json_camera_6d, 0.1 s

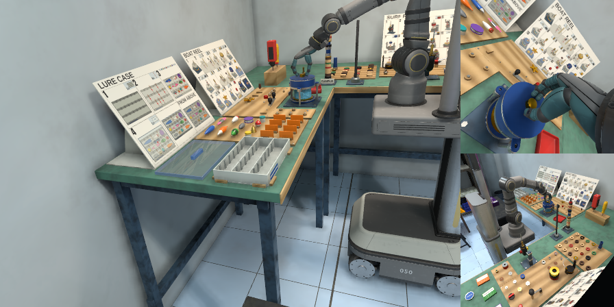R 300 -335 1359, 8 90 43, -92 -10 39, 27, tips 13 19 104, 20 58 105, 6 59 105. Base. Camera 1223, -11 -90 -42
{"arm": {"position": [0.300, -0.335, 1.359], "rotation": [-0.394, 0.423, -0.816, -0.915, -0.102, 0.389], "gripper": 0.027, "thumb": [0.013, 0.019, 0.104], "index": [0.020, 0.058, 0.105], "middle": [0.006, 0.059, 0.105]}, "base": [0.000, 0.000, 0.000]}

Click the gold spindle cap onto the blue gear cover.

{"arm": {"position": [0.299, -0.347, 1.353], "rotation": [-0.394, 0.427, -0.814, -0.913, -0.077, 0.401], "gripper": 0.022, "thumb": [0.013, 0.023, 0.104], "index": [0.020, 0.055, 0.105], "middle": [0.006, 0.056, 0.105]}, "base": [0.000, 0.000, 0.000]}
